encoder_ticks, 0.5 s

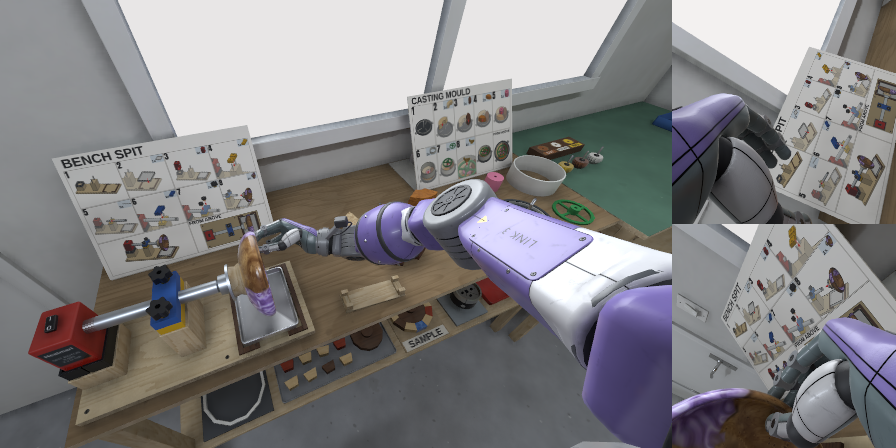R joints 77 23 -123 49 55 55 122, 536 -12 128, -19 98 1, 98 19 -7, 10, tips 15 33 124, 24 57 126, 6 59 125, -10 43 56. L joints 49 69 -19 107 77 -57 -22, 517 329 342, 41 8 -91, -70 66 -26, 53, tips 15 -13 124, 21 -81 126, 4 -81 125, -12 -81 122. Torso joints 518. Base. Head -22 45. Camera 104 -30 596, 65 -26 -71, -37 -93 0
2920,2314,653,2610,2673,2670,3430,10,15,33,124,24,57,126,6,59,125,-10,43,56,2601,2832,1836,3271,2927,1394,1795,53,15,-13,124,21,-81,126,4,-81,125,-12,-81,122,518,0,0,2048,1802,2565

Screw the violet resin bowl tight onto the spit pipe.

2894,2346,785,2629,2584,2904,2864,22,15,27,124,24,66,126,6,65,125,-10,41,64,2600,2833,1836,3271,2927,1394,1795,53,15,-13,124,21,-80,126,4,-81,125,-12,-81,122,518,0,0,2048,1803,2564
